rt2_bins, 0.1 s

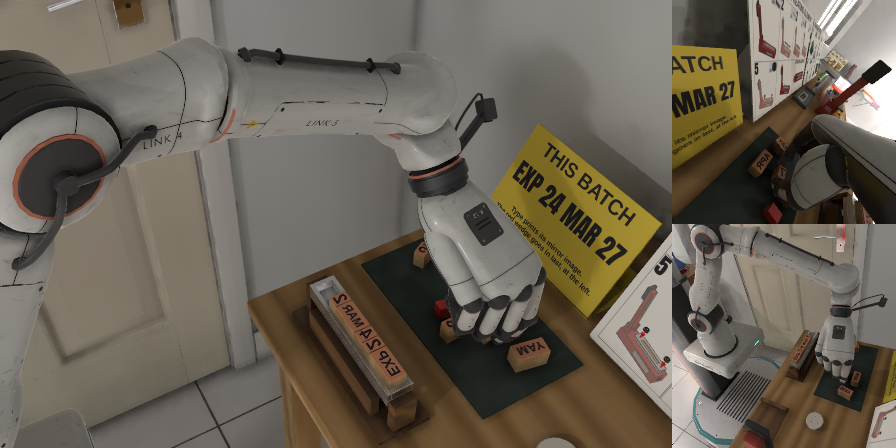R 653 5 793, 0 0 -100, 19 -98 0, 4, tips 21 50 176, 24 88 177, 8 62 97, -14 57 86, -30 57 77. Base. Camera 228 -416 1528, 33 63 -71, 88 -47 0

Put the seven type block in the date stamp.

0 128 128 129 128 128 128 255 128 128 128 128 128 128 128 128 127 128 128 127 128 128 127 128 128 128
